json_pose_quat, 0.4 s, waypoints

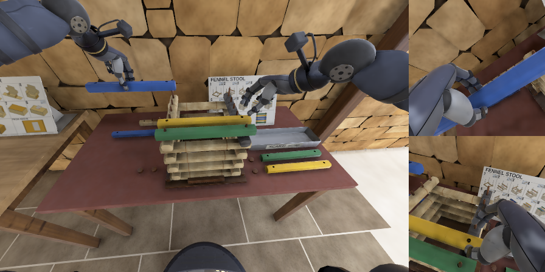R 502 -146 327, -3 52 -85, 100 6 0, 41, tips 15 19 124, 23 75 125, 6 75 126, -10 40 66, -21 39 60. L 623 272 349, 0 0 -100, -100 -6 0, 28, tips 15 -24 124, 23 -68 125, 6 -68 125, -11 -43 56, -22 -42 51. Base. Head -1 45. Camera 132 -1 568, 71 -1 -71, -2 -100 0
{"right": {"position": [0.502, -0.146, 0.327], "rotation": [0.199, -0.658, -0.702, -0.187], "gripper": 0.041, "thumb": [0.015, 0.019, 0.124], "index": [0.023, 0.075, 0.125], "middle": [0.006, 0.075, 0.126], "ring": [-0.010, 0.040, 0.066], "little": [-0.021, 0.039, 0.060]}, "left": {"position": [0.623, 0.272, 0.349], "rotation": [0.001, 0.730, -0.684, 0.000], "gripper": 0.028, "thumb": [0.015, -0.024, 0.124], "index": [0.023, -0.068, 0.125], "middle": [0.006, -0.068, 0.125], "ring": [-0.011, -0.043, 0.056], "little": [-0.022, -0.042, 0.051]}, "base": [0.000, 0.000, 0.000], "head": [-0.016, 0.786]}

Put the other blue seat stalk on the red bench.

{"right": {"position": [0.502, -0.147, 0.327], "rotation": [0.198, -0.658, -0.702, -0.187], "index": [0.024, 0.074, 0.126], "middle": [0.006, 0.075, 0.125], "little": [-0.021, 0.039, 0.059]}, "left": {"position": [0.650, 0.360, 0.316], "rotation": [-0.001, 0.730, -0.684, 0.001], "gripper": 0.014, "thumb": [0.017, -0.047, 0.117], "index": [0.022, -0.056, 0.122], "middle": [0.005, -0.056, 0.121], "ring": [-0.011, -0.044, 0.055], "little": [-0.021, -0.041, 0.051]}}
